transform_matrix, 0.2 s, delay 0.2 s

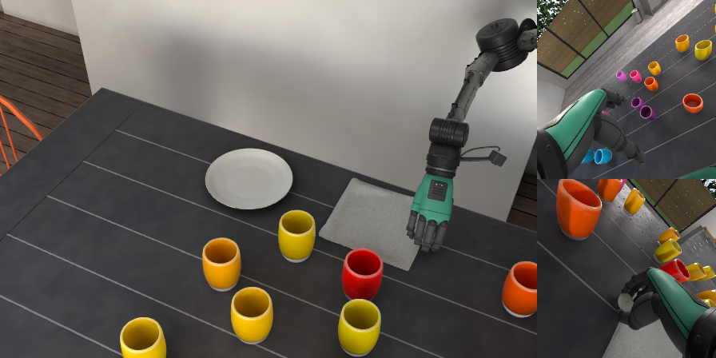R 428 -458 792, 0 0 -100, 99 17 0, 32, tips 15 23 124, 21 69 126, 4 71 125, -12 64 122, -28 66 109. L 424 -80 1160, 0 0 -100, -100 0 0, 96, tips 15 12 123, 21 -106 124, 4 -106 125, -13 -107 122, -28 -104 102. Camera 1415 -343 1858, -64 -32 -69, -45 89 0
right matrix: -0.172 0.985 -0.002 0.428 0.985 0.172 -0.001 -0.458 -0.001 -0.003 -1.000 0.792; gripper: 0.032; thumb: 0.015 0.023 0.124; index: 0.021 0.069 0.126; middle: 0.004 0.071 0.125; ring: -0.012 0.064 0.122; little: -0.028 0.066 0.109
left matrix: 0.000 -1.000 -0.001 0.424 -1.000 0.000 0.000 -0.080 0.000 0.001 -1.000 1.160; gripper: 0.096; thumb: 0.015 0.012 0.123; index: 0.021 -0.106 0.124; middle: 0.004 -0.106 0.125; ring: -0.013 -0.107 0.122; little: -0.028 -0.104 0.102

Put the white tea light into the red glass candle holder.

right matrix: 0.027 1.000 -0.002 0.463 1.000 -0.027 0.000 -0.476 0.000 -0.002 -1.000 0.871; gripper: 0.017; thumb: 0.015 0.034 0.122; index: 0.021 0.063 0.124; middle: 0.004 0.067 0.124; little: -0.027 0.067 0.109
left matrix: 0.000 -1.000 0.000 0.424 -1.000 0.000 -0.001 -0.080 0.001 0.000 -1.000 1.160
